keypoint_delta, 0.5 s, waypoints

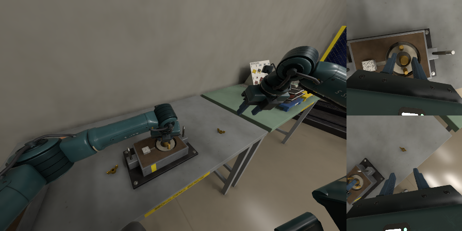R 290 235 387, 0 90 44, 100 1 0, 48. L -38 383 393, -6 89 45, 99 0 15, 41. Base. Camera 477, 0 55 84, 100 0 0

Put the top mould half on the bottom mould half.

R500500500 L431372494490500505492500494 B500500500
